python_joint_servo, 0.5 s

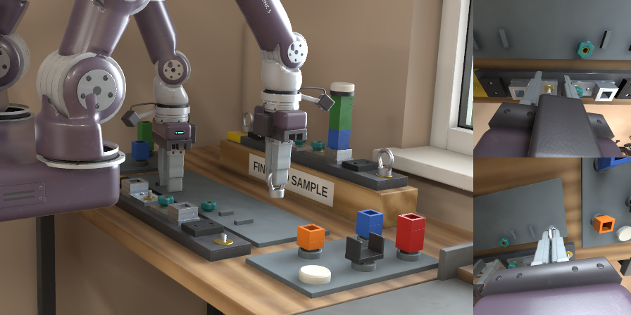R joints -1 19 23 102 0 36 2, 431 -186 111, -1 0 -100, -2 -100 0, 8. L joints -28 15 36 107 0 23 16, 345 41 58, 0 0 -100, -19 -98 0, 41. Torso joints 647. Base. Camera -398 -1258 448, 56 80 -22, 83 -56 4
right.servo_j([-0.009, 0.335, 0.404, 1.777, -0.002, 0.629, 0.027])
right.gripper.move(0.008)
left.servo_j([-0.480, 0.255, 0.623, 1.870, 0.002, 0.395, 0.286])
left.gripper.move(0.041)
torso.move(0.647)
base.move(0.000, 0.000, 0.000)

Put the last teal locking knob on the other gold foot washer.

right.servo_j([-0.010, 0.332, 0.404, 1.779, -0.004, 0.629, 0.030])
right.gripper.move(0.000)
left.servo_j([-0.536, 0.415, 0.541, 1.659, -0.006, 0.524, 1.154])
